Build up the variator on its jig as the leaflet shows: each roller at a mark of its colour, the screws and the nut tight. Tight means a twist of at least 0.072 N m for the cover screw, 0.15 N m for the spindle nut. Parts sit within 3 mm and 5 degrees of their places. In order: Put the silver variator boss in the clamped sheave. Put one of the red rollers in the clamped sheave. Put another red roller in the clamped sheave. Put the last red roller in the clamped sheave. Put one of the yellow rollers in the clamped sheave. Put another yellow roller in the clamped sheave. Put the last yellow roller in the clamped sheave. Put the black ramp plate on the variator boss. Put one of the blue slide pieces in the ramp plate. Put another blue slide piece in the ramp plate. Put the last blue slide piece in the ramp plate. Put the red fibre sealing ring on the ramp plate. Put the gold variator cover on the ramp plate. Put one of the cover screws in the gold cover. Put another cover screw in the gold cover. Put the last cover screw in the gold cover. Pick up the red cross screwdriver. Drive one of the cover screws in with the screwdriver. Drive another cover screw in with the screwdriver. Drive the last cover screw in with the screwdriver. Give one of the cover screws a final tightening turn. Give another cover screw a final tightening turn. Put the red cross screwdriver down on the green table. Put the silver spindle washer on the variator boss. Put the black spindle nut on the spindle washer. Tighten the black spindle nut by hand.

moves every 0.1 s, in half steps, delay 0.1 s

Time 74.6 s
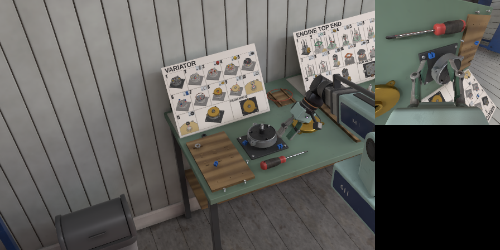C538 R564767559452588494419453465046e595709539

R482522477543508424500
R485530487537506435500
R491526495526504456500
hold
hold
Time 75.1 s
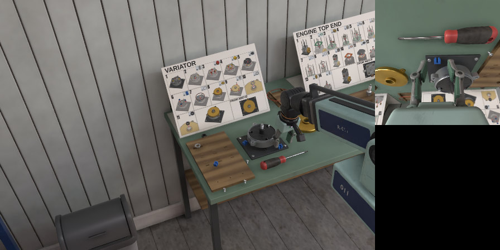C538 R561771556491598518407498463046e576707525

hold
hold
R498516501500506500480
R495528504500510500500
R495534507500510500500
R496528506
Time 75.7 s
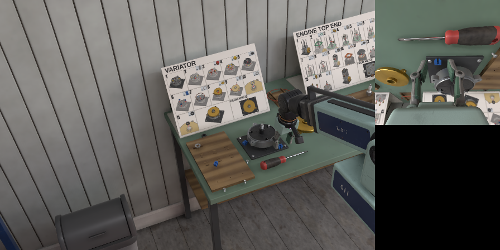C538 R561774557493598519406500466033e573710524

hold
hold
R500502500
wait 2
R500500500500500500483
hold
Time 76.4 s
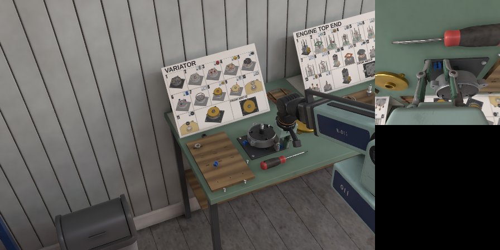C538 R560777557494598519405500468026e573712525

hold
hold
hold
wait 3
R500482500
R500464500
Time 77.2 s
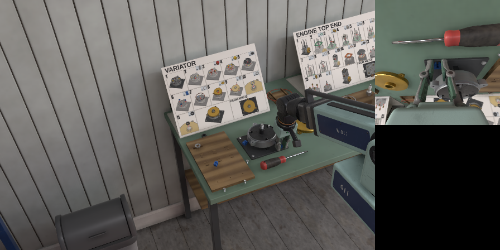C538 R560777557494598519405500468017e573712525

R500448500
R498442501
R491438500
R480436501
R458450500
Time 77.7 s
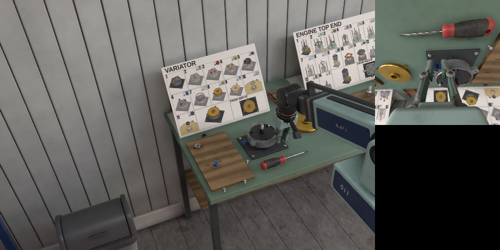C538 R560765557494598519405500468017e573704525

R441472502500498500500
R439494503
R450506502
R470508501
hold
